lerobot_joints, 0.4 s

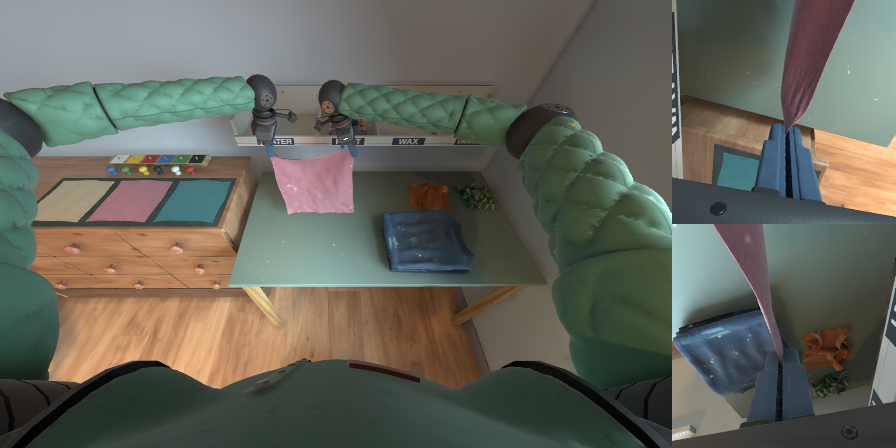R joints 84 25 -90 91 71 -104 -24, 838 -64 1136, 8 -35 -93, 100 0 9, 2. L joints 91 44 -99 98 81 -84 -34, 837 236 1138, 9 11 -99, -100 -1 -9, 2. Torso joints 869. Base. Head 0 52. Camera 144 3 1620, 61 0 -79, 0 -100 0
{"right_j1.pos": 83.6, "right_j2.pos": 24.8, "right_j3.pos": -89.6, "right_j4.pos": 91.3, "right_j5.pos": 70.7, "right_j6.pos": -104.5, "right_j7.pos": -23.9, "right_grip.pos": 2, "left_j1.pos": 91.3, "left_j2.pos": 44.0, "left_j3.pos": -98.8, "left_j4.pos": 98.3, "left_j5.pos": 81.5, "left_j6.pos": -84.0, "left_j7.pos": -34.0, "left_grip.pos": 2, "t1.pos": 869.2, "forward.pos": 0.0, "left.pos": 0.0, "turn_left.pos": 0.0, "pan.pos": 0.0, "tilt.pos": 51.9}

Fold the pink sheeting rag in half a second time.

{"right_j1.pos": 86.2, "right_j2.pos": 23.6, "right_j3.pos": -93.6, "right_j4.pos": 90.3, "right_j5.pos": 72.2, "right_j6.pos": -104.6, "right_j7.pos": -22.8, "right_grip.pos": 0, "left_j1.pos": 91.7, "left_j2.pos": 43.2, "left_j3.pos": -99.5, "left_j4.pos": 98.2, "left_j5.pos": 80.7, "left_j6.pos": -85.2, "left_j7.pos": -33.5, "left_grip.pos": 0, "t1.pos": 869.4, "forward.pos": 0.0, "left.pos": 0.0, "turn_left.pos": 0.0, "pan.pos": 0.0, "tilt.pos": 51.9}
